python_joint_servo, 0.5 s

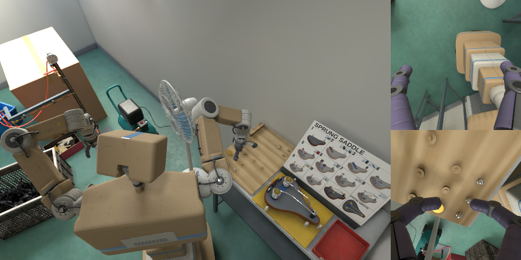R joints 115 -6 118 114 58 13 19, 318 -453 93, -1 0 -100, -83 56 1, 38, tips 0 -28 130, 0 27 131. L joints 134 34 -104 117 -84 36 -100, 331 239 264, 0 0 -100, 0 -100 0, 126, tips 0 75 146, 0 -74 147. Torso joints 496. Base. Camera -374 -193 1203, 63 -3 -77, -13 -99 -7
right.servo_j([2.009, -0.105, 2.059, 1.982, 1.009, 0.221, 0.324])
right.gripper.move(0.038)
right.move_thumb(0.000, -0.028, 0.130)
right.move_index(0.000, 0.027, 0.131)
left.servo_j([2.341, 0.592, -1.823, 2.040, -1.460, 0.625, -1.738])
left.gripper.move(0.126)
left.move_thumb(0.000, 0.075, 0.146)
left.move_index(0.000, -0.074, 0.147)
torso.move(0.496)
base.move(0.000, 0.000, 0.000)

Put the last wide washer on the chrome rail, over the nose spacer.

right.servo_j([1.904, -0.142, 2.202, 1.700, 0.954, 0.233, 0.514])
left.servo_j([2.342, 0.593, -1.822, 2.042, -1.461, 0.627, -1.737])
